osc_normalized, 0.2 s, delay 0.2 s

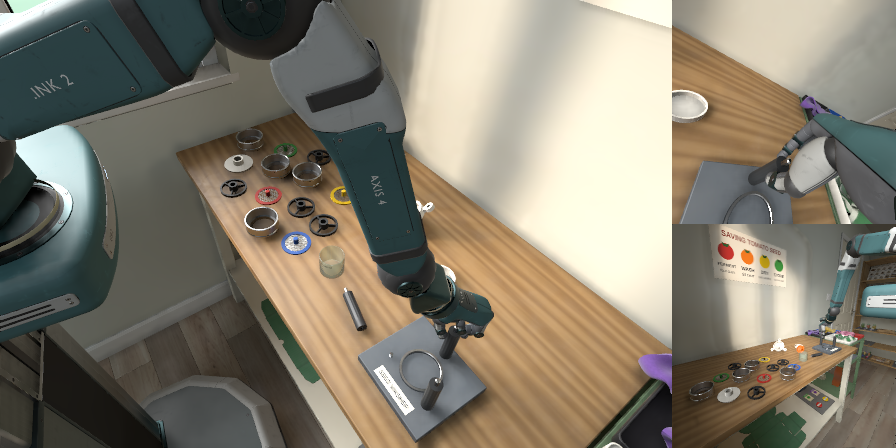R 588 -226 102, 0 0 -100, 91 -42 0, 11, tips 16 28 124, 16 64 126, 6 44 70. Camera 259 -436 718, 30 62 -72, 90 -43 0

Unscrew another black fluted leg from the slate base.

[0.000, 0.000, 0.000, 0.000, 0.000, 0.000, 1.00, -0.020, 0.004, 0.000, 0.009, -0.002, -0.005, 0.000, 0.000, 0.000]
